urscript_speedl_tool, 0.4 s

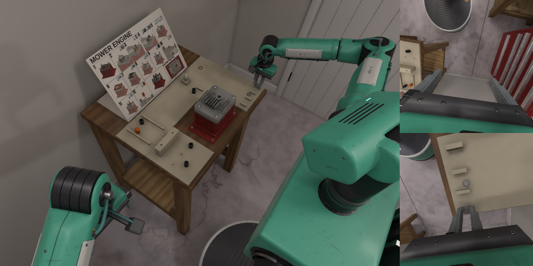R 310 936 907, 0 100 0, -82 0 57, 17. L -173 641 171, 0 100 0, -58 0 -82, 110. Base. Camera 971, 4 83 55, 100 -4 0

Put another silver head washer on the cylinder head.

speedl(in_tool([0.186, 0.013, -0.124, 0.00, 0.00, 0.00]), a=5) # right
rq_move(255) # right
speedl(in_tool([0.001, 0.000, 0.000, 0.00, 0.00, 0.00]), a=5) # left
rq_move(0) # left
set_base([0.000, 0.000, 0.000])
